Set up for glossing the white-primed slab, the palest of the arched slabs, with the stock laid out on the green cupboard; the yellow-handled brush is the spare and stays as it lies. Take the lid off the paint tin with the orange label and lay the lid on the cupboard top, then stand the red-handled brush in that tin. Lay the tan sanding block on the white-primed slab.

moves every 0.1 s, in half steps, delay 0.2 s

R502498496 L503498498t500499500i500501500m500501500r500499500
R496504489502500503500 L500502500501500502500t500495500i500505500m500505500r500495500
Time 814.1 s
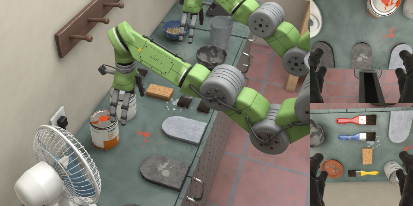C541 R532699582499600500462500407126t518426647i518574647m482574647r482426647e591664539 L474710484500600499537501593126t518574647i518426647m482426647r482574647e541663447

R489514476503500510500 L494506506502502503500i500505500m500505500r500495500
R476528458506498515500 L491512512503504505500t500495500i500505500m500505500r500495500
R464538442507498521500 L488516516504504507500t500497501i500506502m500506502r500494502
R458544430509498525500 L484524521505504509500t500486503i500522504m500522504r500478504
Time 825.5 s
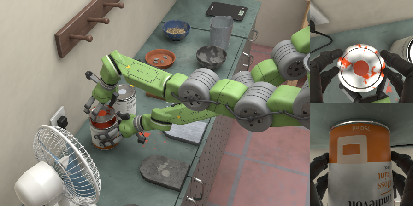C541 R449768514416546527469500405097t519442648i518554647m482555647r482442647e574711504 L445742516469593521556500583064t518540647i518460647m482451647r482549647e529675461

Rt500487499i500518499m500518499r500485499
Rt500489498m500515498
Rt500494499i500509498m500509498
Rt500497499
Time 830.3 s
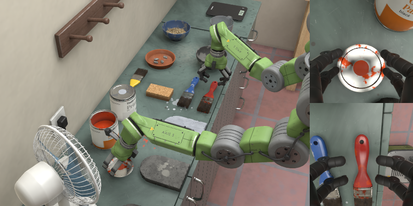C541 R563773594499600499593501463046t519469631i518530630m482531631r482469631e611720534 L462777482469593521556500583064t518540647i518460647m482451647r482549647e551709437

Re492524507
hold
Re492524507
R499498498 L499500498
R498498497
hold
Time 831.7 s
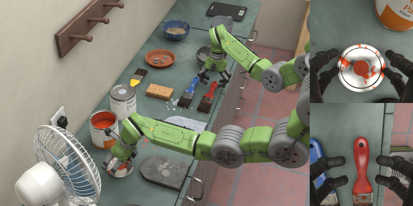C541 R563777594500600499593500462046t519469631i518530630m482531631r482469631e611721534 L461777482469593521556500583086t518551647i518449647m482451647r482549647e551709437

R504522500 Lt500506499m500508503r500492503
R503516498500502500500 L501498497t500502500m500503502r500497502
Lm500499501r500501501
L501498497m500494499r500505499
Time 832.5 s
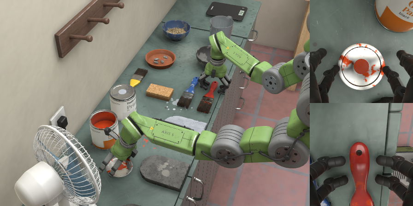C541 R563785594500600499592500462046t519469631i518530630m482531631r482469631e611722534 L461777482469593521555500583121t518569647i518432647m482448652r482552652e551709437

Lm500492497
Lm500495498
Rt500502500i500497500m500497500r500503500 L502496496
Rt500504500i500495500m500495500r500505500 L505482497
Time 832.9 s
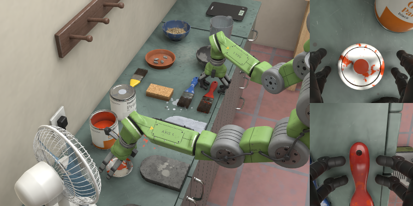C541 R564784594500600499592500462046t519469631i518530630m482531631r482469631e611722534 L461776482469593521555500583121t518569647i518432647m482433648r482567648e551709437

Rt500505500m500495500r500505500 L509464495
Rt500505500i500495500m500495500r500505500 L519444489
Rt500504500i500495500m500495500r500505500 L531432482
Ri500495500m500495500r500505500 L546428471
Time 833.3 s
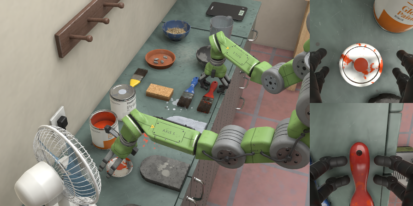C541 R563785594500600499592500462038t519472631i518527630m482527631r482473630e611722534 L462773482469593521556500583121t518569647i518432647m482431647r482568647e552709436

Rt500502500i500495500m500495500r500505500 L555432464
Rt500503500i500495500m500495500r500505500 L556444461
Rt500499500i500499500m500495500r500505500 L552454466
Ri500501500m500495500r500499500 L538466474
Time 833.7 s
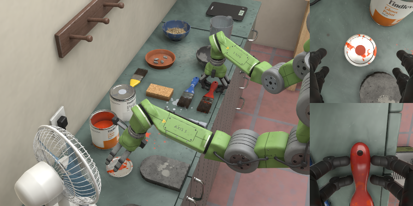C541 R564784594500600499592500462029t519476631i518521631m482521631r482479630e611722534 L471758477468592521556500583121t518569647i518432647m482431647r482569647e561709432

Rt500502499i500496499m500498499r500503499 L524478482
Rt500507497i500490495m500492495r500509495 L513490490
Rt500511495i500485492m500487492r500516492
Ri500484492m500485492r500516492
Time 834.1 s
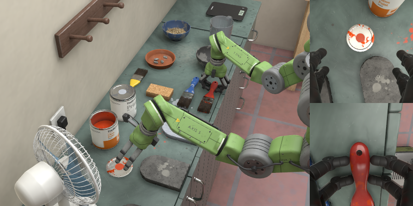C541 R564784594500600499592500462029t519476631i518521631m482518631r482479631e611722534 L479750471468593521556500583121t518569647i518432647m482431647r482569647e568709428

Rt500510496m500486493
R501496497
R497482499
R492466498501498502500
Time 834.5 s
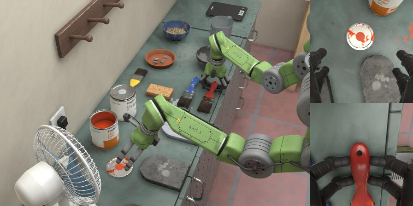C541 R563785594500600499592500462025t519478630i518519629m482516629r482482630e611722534 L480750471469593521555500583121t518569647i518432647m482431647r482569647e569709428

R477448492504494502500
R463436484509490504500
R445434469516482507500
R435442454521476509500
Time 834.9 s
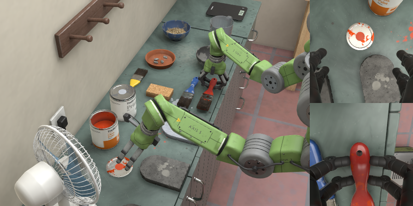C541 R561778594499600501593501463025t519478630i518519629m482516629r482482630e610721534 L480750471469593521556500583121t518569647i518432647m482431647r482569647e569709428

R429446448524474509500
R429448448522472510500
R428448451522472510500
R428448451522472510500
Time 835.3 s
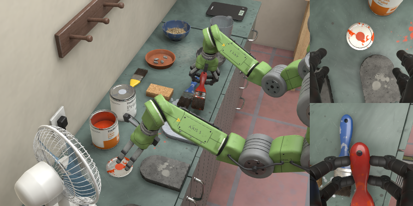C541 R548766586492599515597511480025t519478630i518519629m482516629r482482630e609721527 L480750471469593521555500583121t518569647i518432647m482431647r482569647e569709428

R428448451522474510500
R428448451522474510500
R428448451523472512500
R429448453523472512500
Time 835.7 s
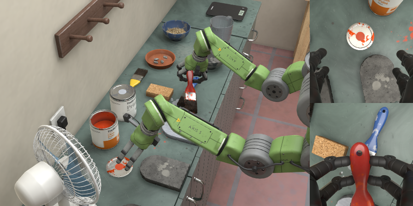C541 R532755576481594529598519502025t519478630i518519629m482516629r482482630e607721522 L480750471469593521555500583121t518569647i518432647m482431647r482569647e569709428

R431450452523474512500
R431452452523472512500
R431454452524472509500
R431452452524472509500
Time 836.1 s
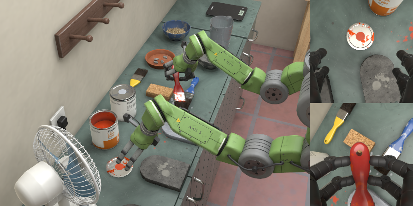C541 R516744566467586539594525525025t519478630i518519629m482516629r482482630e604720518 L480750471469593521555500583121t518569647i518432647m482431647r482569647e569709428

R431452452523472512500
R429454453523472512500
R429454453523472512500
R429456453522472510500
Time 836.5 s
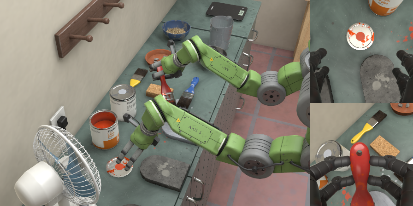C541 R500734556452575545584524548025t519478630i518519629m482516629r482482630e599719515 L480750471469593521555500583121t518569647i518432647m482431647r482569647e569709428

R430458455522472510500
R429458456523472512500t500510495i500486494m500487495
R429458456523472512500
R429458456523472512500
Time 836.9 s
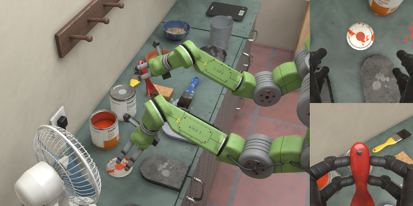C541 R484724546438563546571520568025t519478630i518519629m482516629r482482630e593717512 L480750471469593521555500583121t518569647i518432647m482431647r482569647e569709428

R430458457525472511500
R432458458523472512500
R436462461522474510500
R445468465518478508500
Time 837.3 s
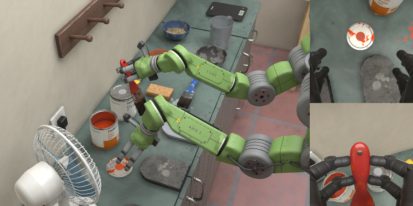C541 R467715537425550542554511583025t519478630i518519630m482517630r482482630e586714509 L480750471469593521555500583121t518569647i518432647m482431647r482569647e569709428

R460474474513484506500
R475482484507488505500
R490490494
R498496501501498502500
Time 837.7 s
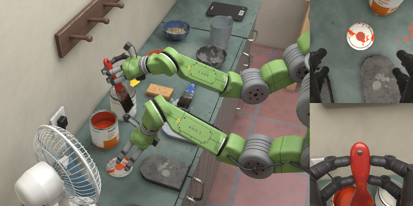C541 R454708529416540536540502592025t519478630i518519630m482517630r482482630e580710508 L480750471469593521555500583121t518569647i518432647m482431647r482569647e569709428

hold
hold
hold
hold
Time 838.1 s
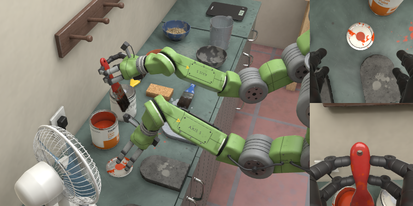C541 R453707528414538534538501593025t519478630i518519630m482517630r482482630e579710508 L480750471469593521556500583121t518569647i518432647m482431647r482569647e569709428

hold
R505498501
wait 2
R503498501
hold
R494498497
R479498491
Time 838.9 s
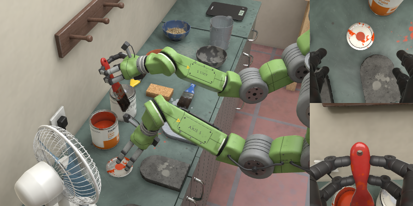C541 R453707528414538534538501593025t519478630i518519630m482517630r482482630e579710508 L480750471469593521556500583121t518569647i518432647m482431647r482569647e569709428

R463498484
R449496479
R436502472
R428510467
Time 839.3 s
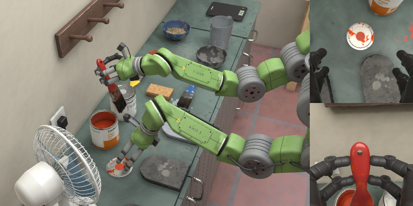C541 R448707526414538535538501593025t519478630i518519630m482517630r482482630e576707507 L480750471469593521555500583121t518569647i518432647m482431647r482569647e569709428

R444530470500498500500
R476554482
R503574494
R517578497
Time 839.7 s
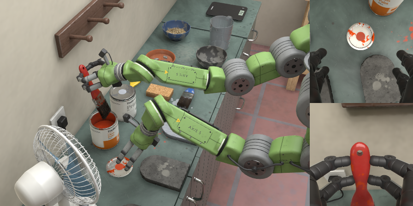C541 R434710520414538535538500593025t519478630i518519630m482517630r482482630e564697504 L479750471469593521555500583121t518569647i518432647m482431647r482569647e569709428

R517576497
R514574497i500485493m500486493
R511564496
R511554496
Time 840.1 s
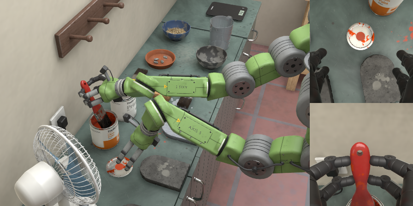C541 R435727519414538534537500593025t519478630i518519630m482517630r482482630e566701503 L480750471469593521556500583121t518569647i518432647m482431647r482569647e569709428

R510536497
R511524499
R507510500
hold
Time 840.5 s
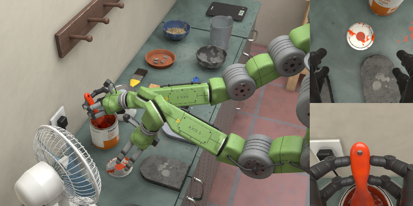C541 R436739518414538534537501593025t519478630i518519630m482517630r482482630e567702503 L480750471469593521556500583121t518569647i518432647m482431647r482569647e569709428

hold
hold
hold
hold
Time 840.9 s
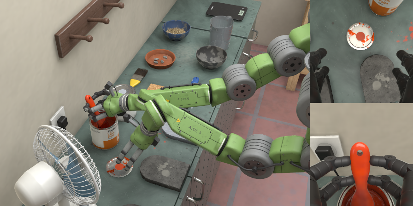C541 R437741518414538534537501593025t519478630i518519630m482517630r482482630e567703503 L480750471469593521556500583121t518569647i518432647m482431647r482569647e569709428

hold
hold
hold
Rt500508498i501487496m501489496r501512496
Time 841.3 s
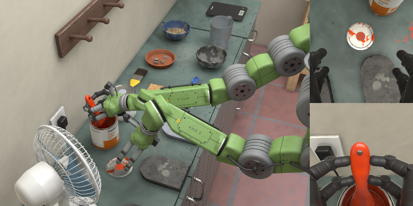C541 R437741518414538534537501593025t519478630i518519630m482517630r482482630e567703503 L480750471469593521556500583121t518569647i518432647m482431647r482569647e569709428

Rt500499507i501500509m501502509r501499509
Rt500473518i500526519m500528519r500473519
Rt500457516i500548515m500550515r500451515
Rt499456507i500549506m500551506r500450506
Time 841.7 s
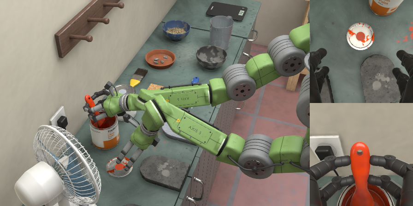C541 R437741518414538534537501593026t519478632i518520633m482517633r482481633e567703503 L480750471469593521556500583121t518569647i518432647m482431647r482569647e569709428

hold
Rt499488498
Rt500495499
Rt500498500
